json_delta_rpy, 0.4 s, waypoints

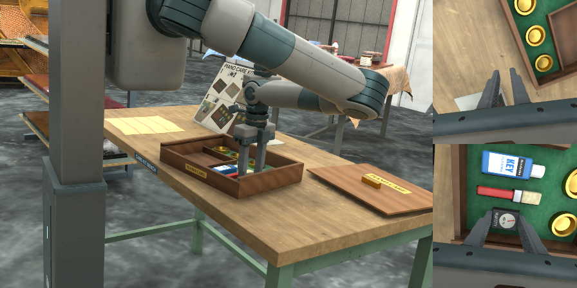R 385 -31 31, 0 0 -100, 96 28 0, 56. L 556 240 129, -1 0 -100, -100 0 1, 23. Base. Camera -323 -1192 526, 43 86 -28, 90 -43 9

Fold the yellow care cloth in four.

{"right": {"position": {"x": 0.4, "y": -0.1, "z": 7.4}, "grip": 0.55}, "left": {"position": {"x": 0.1, "y": 0.3, "z": -0.1}, "rotation": {"roll": 0.0, "pitch": 0.0, "yaw": 0.6}}, "base": {"forward": 0.2, "left": -0.3, "turn_left": 0.0}}
